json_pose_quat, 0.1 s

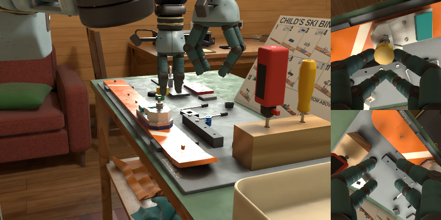R 413 -336 1009, 0 0 -100, -71 70 0, 29, tips 18 -22 131, 19 22 131, -19 22 131, -19 -22 131. L 380 -182 936, 0 0 -100, 25 97 0, 21, tips 19 16 130, 19 -21 131, -19 -5 130, -19 5 130. Base. Camera 89 -955 1140, 32 90 -30, 94 -34 0
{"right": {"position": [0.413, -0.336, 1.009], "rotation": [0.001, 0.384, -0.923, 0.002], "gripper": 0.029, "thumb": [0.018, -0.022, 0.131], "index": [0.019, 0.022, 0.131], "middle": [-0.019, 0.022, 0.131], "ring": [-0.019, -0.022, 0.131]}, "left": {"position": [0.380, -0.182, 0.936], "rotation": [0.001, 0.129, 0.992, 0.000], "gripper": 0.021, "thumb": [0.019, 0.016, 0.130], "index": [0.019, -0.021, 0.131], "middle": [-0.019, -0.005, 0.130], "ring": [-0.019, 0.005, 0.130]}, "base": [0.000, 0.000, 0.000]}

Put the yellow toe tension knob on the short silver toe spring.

{"right": {"position": [0.413, -0.336, 1.010], "index": [0.019, 0.023, 0.131]}, "left": {"position": [0.373, -0.180, 0.931], "rotation": [-0.001, 0.131, 0.991, 0.000], "gripper": 0.007, "thumb": [0.019, 0.001, 0.124], "index": [0.019, 0.005, 0.120], "middle": [-0.019, 0.016, 0.117], "ring": [-0.019, -0.016, 0.117]}}
